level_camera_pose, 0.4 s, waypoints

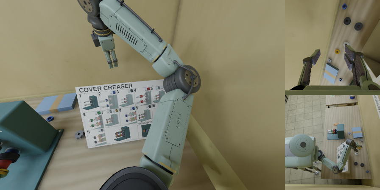R -166 174 499, -12 87 49, 42 49 -77, 72. Base. Head -12 40. Camera 503, 0 65 76, 100 0 0
R459544375488587549542549423072 B500500500 E500500

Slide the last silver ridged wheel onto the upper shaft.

R459543374488586549542549423072 B527484497
